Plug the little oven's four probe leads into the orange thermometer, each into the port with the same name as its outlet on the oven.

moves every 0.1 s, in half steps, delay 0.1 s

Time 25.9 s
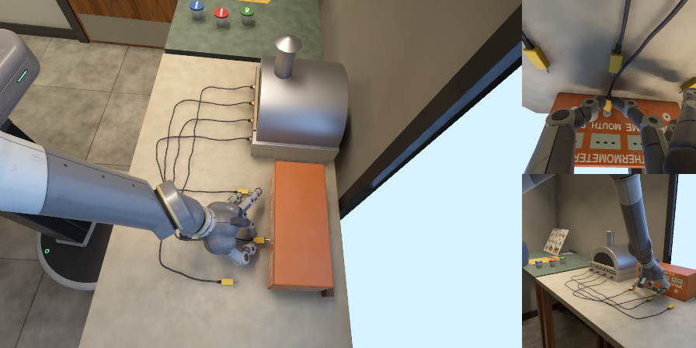C563 R508673291558582500498502600008t500483676i530621660m500514678r470619662e412537281

R500500500502500496500t500496500i500501499m500504500
R497502500502498493500t500492500i500503498m500508500
R499502499502498490500t500491500i500503497m500510500r500502498
R500502500502498487500t500493500
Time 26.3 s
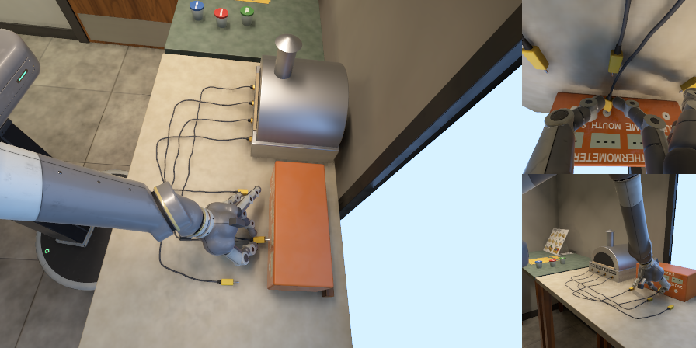C563 R508674291560580501497501600014t500480676i530623659m500518678r470623658e410539278

R501502499504498486500i500502498
R501502499504496486500i500503497
R501502499504496483500i500503497
R501504501504496483500i500504496
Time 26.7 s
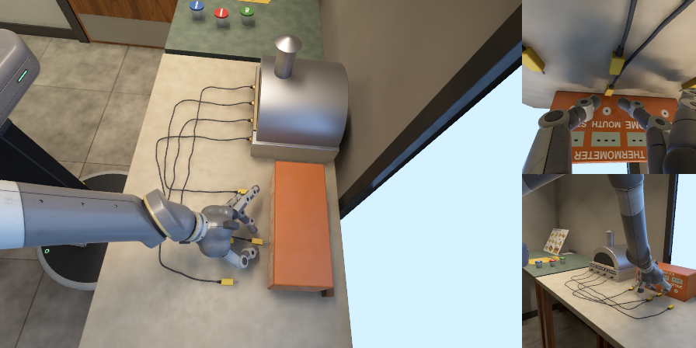C563 R509674291567574503496500600028t500473676i530622660m500525678r470624657e403547268

R501504499504496486500i500503497
R503506500504498486500
R503506500504498486500e454570461
R503508500504498486500i500503497
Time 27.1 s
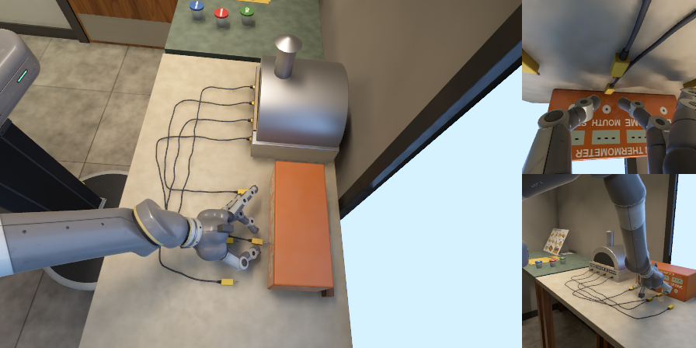C563 R509675291575566507493498600029t500473676i530620661m500525678r470624657e395559259

R503508497504498486500
R503508500503498489500i500503497
R503506500500498492500i500503497
R501504501500498494500i500503497
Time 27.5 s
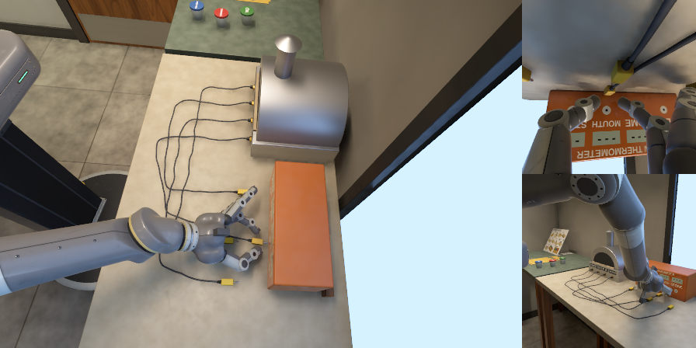C563 R510676291580559509491496600029t500473676i530619662m500525678r470624657e386572253

Ri500507494
R500500500
Ri500508493
Ri500503497
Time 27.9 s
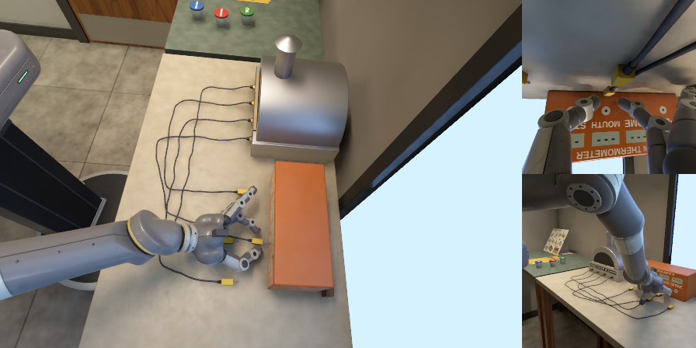C563 R510677291582557510490496599029t500473676i530622660m500525678r470624657e384576252

hold
hold
R501500501500500506500
R501498501499502511500
